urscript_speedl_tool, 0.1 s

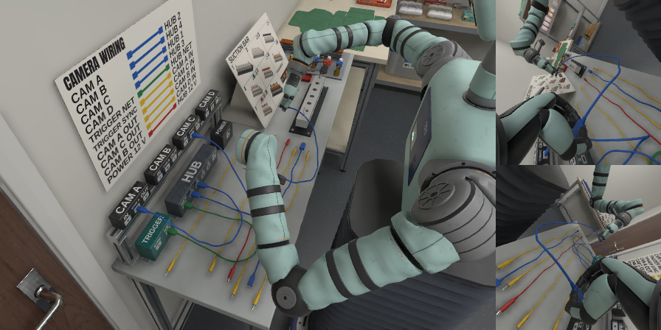R 121 653 887, -22 97 8, -35 0 -94, 3, tips 15 27 90, 15 49 91, 6 38 52. L 18 654 614, -27 96 10, -35 0 -94, 6, tips 15 -26 91, 15 -51 92, 6 -38 52. Base. Camera 829, 0 72 70, 100 0 0

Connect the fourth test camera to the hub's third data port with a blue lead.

speedl(in_tool([-0.037, -0.002, 0.029, 0.00, 0.05, 0.00]), a=5) # right
rq_move(255) # right
set_thumb([0.000, 0.000, 0.000]) # right
set_index([0.000, 0.000, 0.000]) # right
set_middle([0.000, 0.000, 0.000]) # right
speedl(in_tool([-0.035, -0.002, 0.031, 0.00, 0.05, 0.00]), a=5) # left
rq_move(255) # left
set_thumb([0.000, 0.000, 0.000]) # left
set_index([0.000, 0.000, 0.000]) # left
set_middle([0.000, 0.000, 0.000]) # left
set_base([0.147, -0.009, 0.01])
